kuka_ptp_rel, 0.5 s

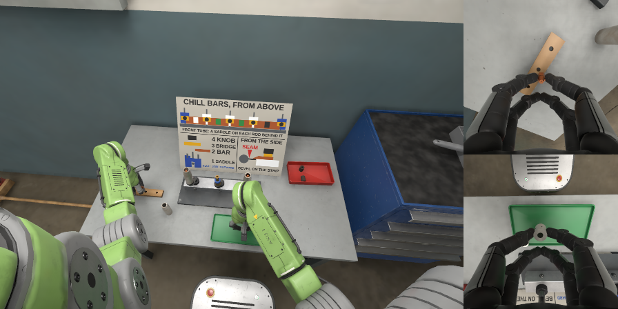R joints -34 -28 50 74 140 117 84, 352 -17 847, 0 0 -100, -1 100 0, 14, tips 18 -15 146, 18 15 146, -18 5 146, -18 -5 146. L joints 32 3 36 49 146 108 143, 464 435 828, 0 0 -100, -87 -49 0, 9, tips 19 13 146, 18 -12 147, -18 -6 145, -18 6 145. Torso joints 810. Base. Head 5 55. Camera 105 8 1646, 57 5 -82, 9 -100 0

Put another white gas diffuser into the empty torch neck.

R: PTP_REL {A1 -2.88, A2 6.16, A3 6.21, A4 -5.11, A5 -6.93, A6 11.52, A7 -4.05}
R: GRIP(0.0)
L: GRIP(0.0)
